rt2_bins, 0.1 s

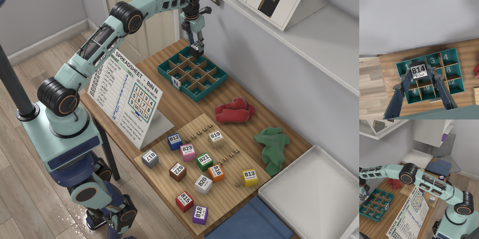R 718 162 945, 12 1 -99, 16 -99 1, 48. Base. Camera -92 -992 2251, 31 51 -80, 83 -56 -4

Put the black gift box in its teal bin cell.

0 128 128 122 128 128 128 172 128 128 128
